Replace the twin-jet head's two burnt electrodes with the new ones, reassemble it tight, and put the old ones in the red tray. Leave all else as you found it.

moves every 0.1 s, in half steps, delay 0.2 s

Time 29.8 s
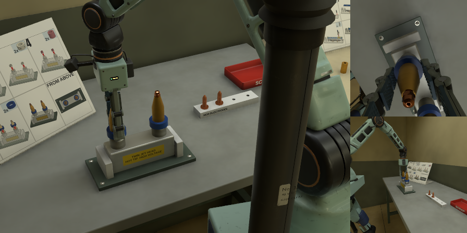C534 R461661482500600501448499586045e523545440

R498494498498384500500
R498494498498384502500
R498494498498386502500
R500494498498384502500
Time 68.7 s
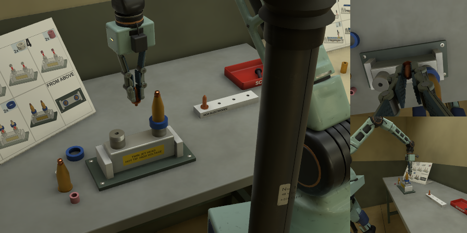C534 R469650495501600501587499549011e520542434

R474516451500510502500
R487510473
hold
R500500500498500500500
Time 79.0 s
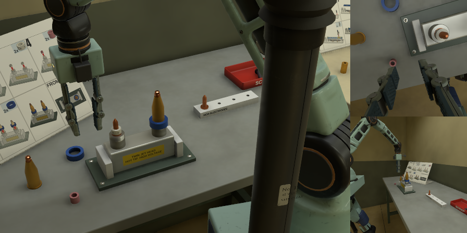C534 R444651462500600501591500542038e510542422

R477596473500500500500
R487598483
R494584492
R498558498
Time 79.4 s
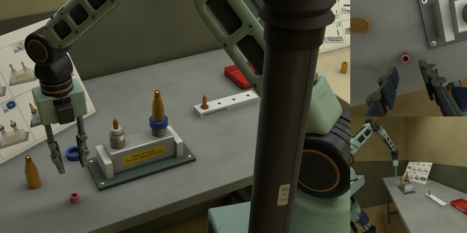C534 R437671454501600500591499542038e499550424

R500532500
R500510500
hold
hold
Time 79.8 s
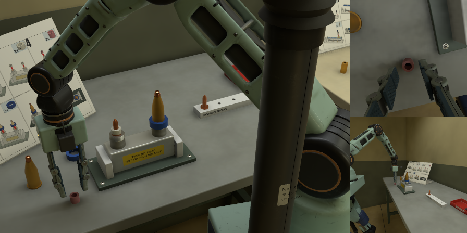C534 R437682453500600500591499542038e496554426

hold
R500518500
R502534500
R500534500
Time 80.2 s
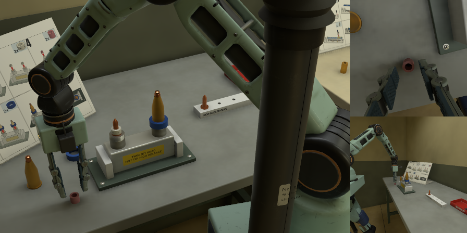C534 R437683453500600500591500542038e496555426

R500520500
R500510498
hold
hold
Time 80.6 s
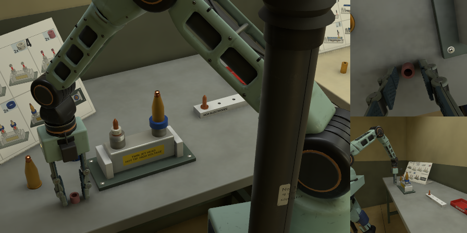C534 R437689453500600500591500542038e494558427

R500500500500500500474
hold
hold
hold
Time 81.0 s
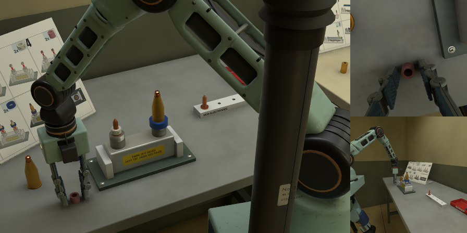C534 R437689453500600500591500542026e494558427

hold
hold
hold
hold
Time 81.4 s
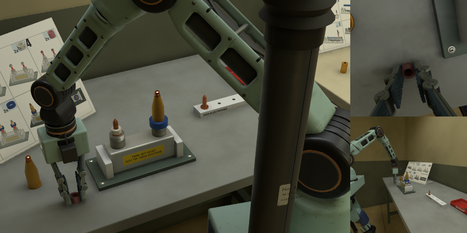C534 R437689453500600500591500542020e494558427

R500476502
R502450502
R506424506
R511408514
R519402523
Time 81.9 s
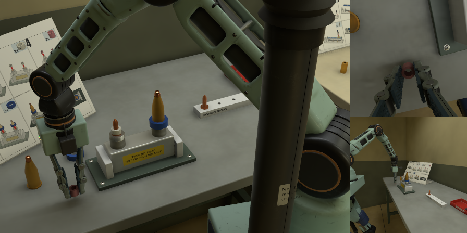C534 R438679454500600501591500542020e498552425

R525406531
R532414541
R540420550
R550430558
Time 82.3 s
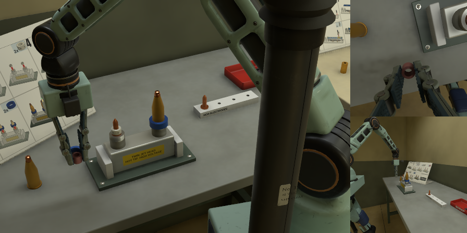C534 R443658460500600501591500542020e508543423

R555444564
R559464570
R557484568500500500500
R544506552
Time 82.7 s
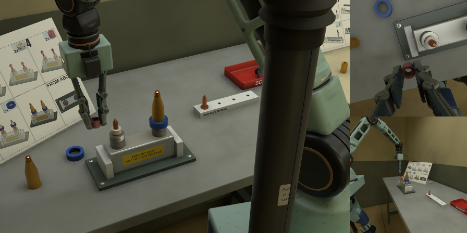C534 R455646474500600500591500542020e517539425

R525520529500500500500
R510518512
hold
hold
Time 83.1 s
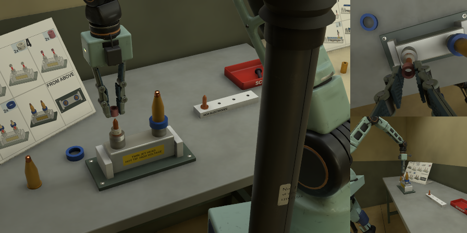C534 R461648482500600500591500542020e519540429

R498500498
hold
hold
R500512498
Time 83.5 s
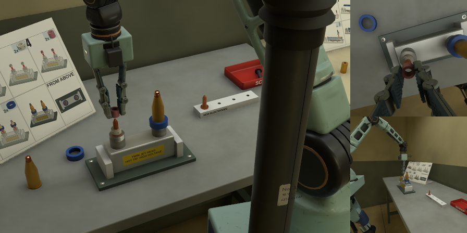C534 R461648482500600500591500542020e519540428

R500524498
R500534498
R500534500
R500528500
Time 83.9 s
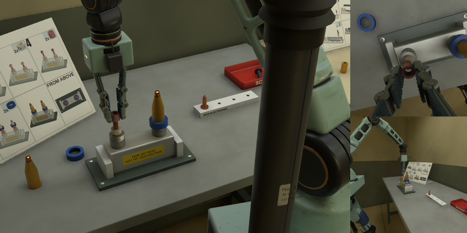C534 R461653481500600500591500542020e518541430

R500520500
hold
R500502500
hold
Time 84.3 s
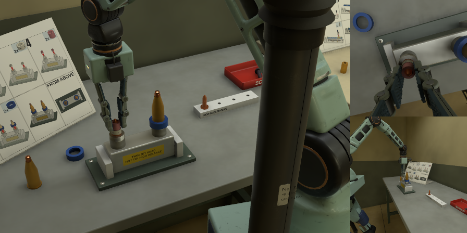C534 R461657481500600500591500542020e517542431

hold
R500502500500500500517
hold
hold
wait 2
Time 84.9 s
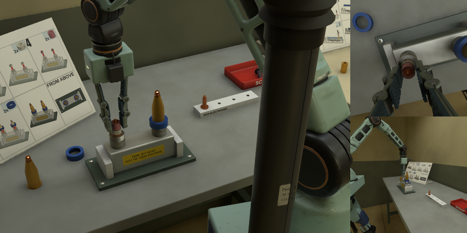C534 R461658481500600500591500542036e517542431

hold
R500488500
R500466500
R492450496500500500510
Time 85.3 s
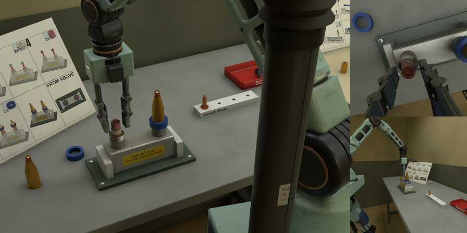C534 R461657481500600500591500542038e517542431

R476448489
R453464476
R426482461
R412506452
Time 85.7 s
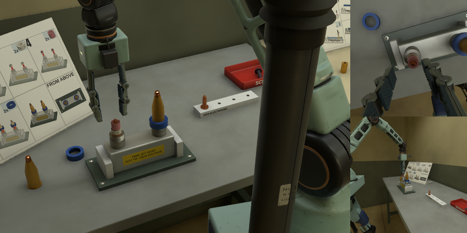C534 R456647479500600500591500542048e517540427

R408528452
R416548457
R425566463
R447568474
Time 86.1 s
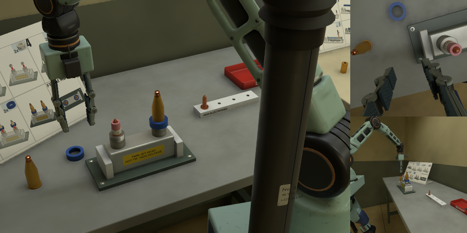C534 R437652469501600500591499542048e505547427

R475558485
R492538496
hold
R500502500
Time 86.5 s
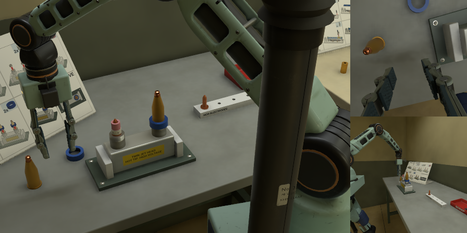C534 R429664465500600500591499542048e498554428

hold
R500500500
R490494502
R474482505
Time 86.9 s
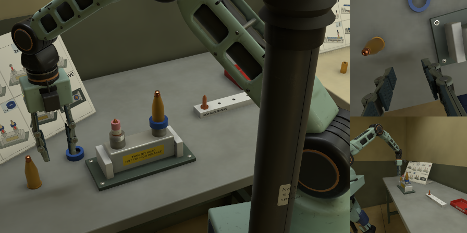C534 R429664465500600500591500542048e498554428

R448480508
R419492513
R419508513
R439522512
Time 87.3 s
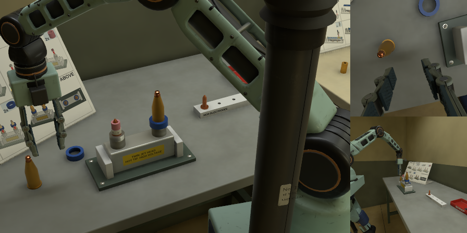C534 R419661466500600500591500542048e492561429

R468520507
R486510503
hold
R500500500
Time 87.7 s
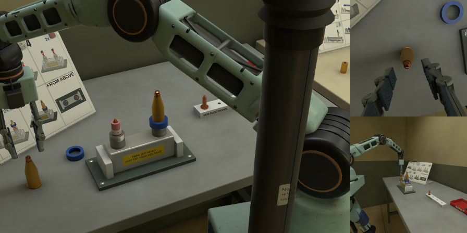C534 R410664468500600500591500542048e485572430

hold
R500510500
R500528500
R502548500
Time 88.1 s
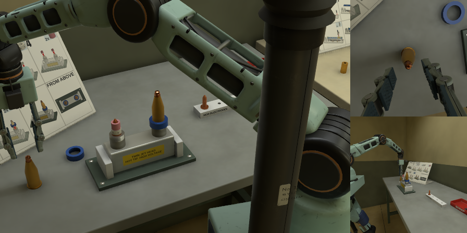C534 R410665468500600500591500542048e485571430

R500566502
R500572500
R500572500
R500554500
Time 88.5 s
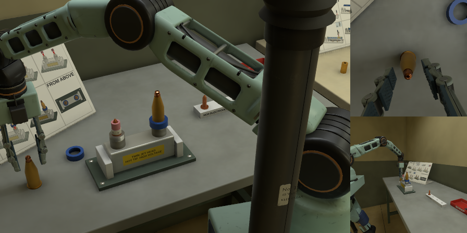C534 R410678468500600500591500542048e483577432

R500534500
R500516500
hold
hold
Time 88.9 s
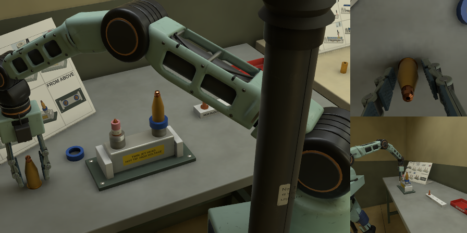C534 R410686468500600500591500542048e481581432

R500500500500500500473
hold
hold
hold
